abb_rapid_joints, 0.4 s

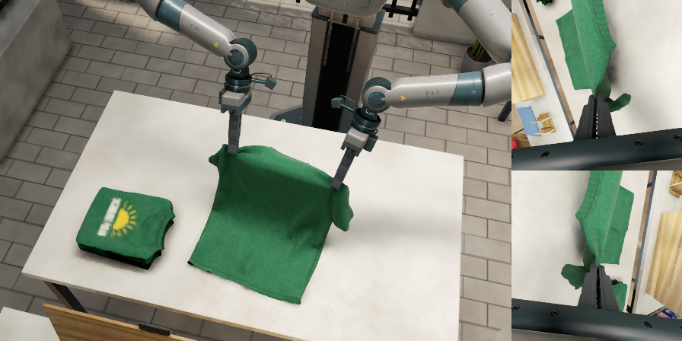R joints 94 36 -107 119 53 -67 -2, 643 -117 226, 50 11 -86, 86 7 51, 3. L joints 94 44 -107 120 54 -64 -9, 642 177 225, 50 -12 -86, -86 6 -50, 3. Torso joints 809. Base. Camera 1409 251 1405, -51 -20 -84, -37 93 0
T_ROB_R: MoveAbsJ [93.7,35.8,-107.3,118.6,53.3,-67.4,-2.2], vmax, fine, tool0;
T_ROB_R: g_MoveTo 3.0;
T_ROB_L: MoveAbsJ [93.6,44.2,-107.4,119.9,54.3,-63.9,-8.8], vmax, fine, tool0;
T_ROB_L: g_MoveTo 3.1;
Set_torso [809.2];
Set_base [0.0,0.0,0.0];

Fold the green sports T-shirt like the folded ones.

T_ROB_R: MoveAbsJ [87.3,36.0,-112.3,127.8,42.3,-71.2,5.2], vmax, fine, tool0;
T_ROB_R: g_MoveTo 0.5;
T_ROB_L: MoveAbsJ [86.9,45.9,-111.6,129.4,43.0,-66.5,-2.2], vmax, fine, tool0;
T_ROB_L: g_MoveTo 0.7;
Set_torso [810.1];
